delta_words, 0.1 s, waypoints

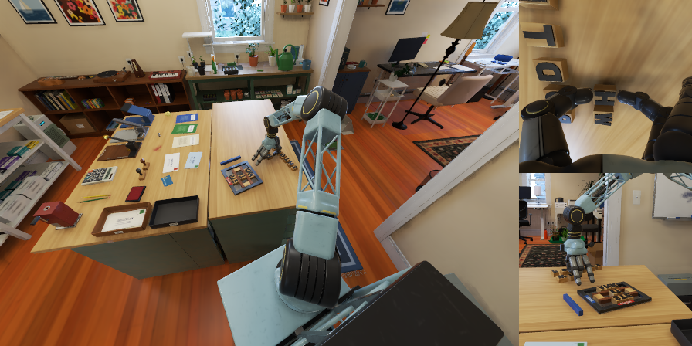R 76 823 915, 0 100 0, -87 0 -50, 38, tips 0 -32 158, 30 124 157, 0 30 160, -30 120 161. Camera 845, 0 74 68, 100 0 0

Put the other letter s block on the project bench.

R up 6 close 1t500499500i500500500m500500500r500504496
